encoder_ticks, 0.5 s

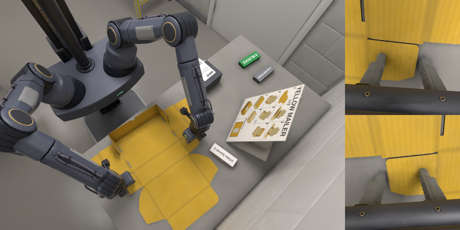R joints -2 55 3 82 -26 47 23, 551 -148 14, 0 6 -100, 1 100 6, 53. L joints 4 53 0 81 -23 47 11, 555 214 14, 0 -7 -100, 1 100 -7, 52. Torso joints 509. Base. Camera 730 -33 964, -31 23 -92, 59 80 0
2030,2673,2082,2982,1748,2582,2307,53,2092,2647,2051,2971,1791,2586,2175,52,509,0,0,2048

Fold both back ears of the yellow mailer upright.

2022,2672,2085,2981,1753,2587,2313,52,2083,2644,2053,2972,1794,2590,2181,52,508,0,0,2048
